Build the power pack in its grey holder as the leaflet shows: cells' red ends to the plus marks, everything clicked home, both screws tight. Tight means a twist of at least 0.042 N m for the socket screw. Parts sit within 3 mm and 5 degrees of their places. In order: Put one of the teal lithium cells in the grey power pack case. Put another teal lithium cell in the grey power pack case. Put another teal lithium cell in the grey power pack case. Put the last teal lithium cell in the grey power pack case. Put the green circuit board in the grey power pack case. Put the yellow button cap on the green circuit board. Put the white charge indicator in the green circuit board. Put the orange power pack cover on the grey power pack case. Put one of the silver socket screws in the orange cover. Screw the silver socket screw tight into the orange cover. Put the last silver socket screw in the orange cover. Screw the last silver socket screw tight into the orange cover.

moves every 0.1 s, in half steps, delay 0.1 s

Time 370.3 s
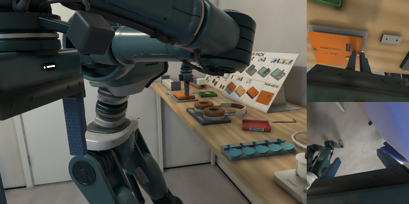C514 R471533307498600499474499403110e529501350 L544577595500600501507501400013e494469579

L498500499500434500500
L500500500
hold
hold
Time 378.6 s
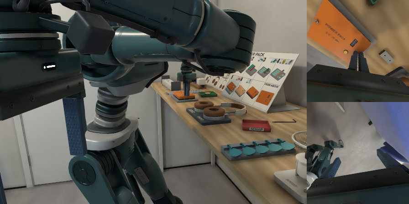C514 R471533307498600499474499403110e529501350 L543577595499600500562501422006e497466578

L502500501500582500500
L500500500500582500500
L499500502500582500500
L500500500500584500500
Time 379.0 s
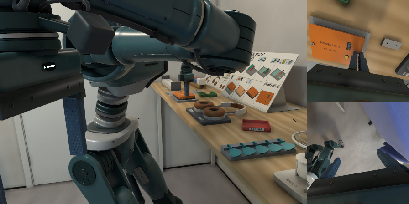C514 R471533307498600499474499403110e529501350 L544577595499600501514501401006e494469579

L500500500500584500500
L500500500500582500500
L500500500500582500500
L502500501500584500500
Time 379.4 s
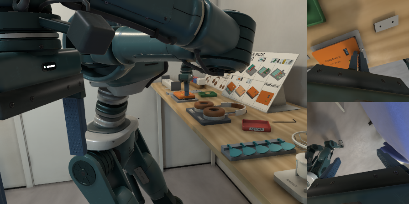C514 R471533307498600499474499403110e529501350 L544577596500600501455501410006e492471579

L502500501500584500500
L500500500500582500500
L500500500500582500500
L501500498500584500500
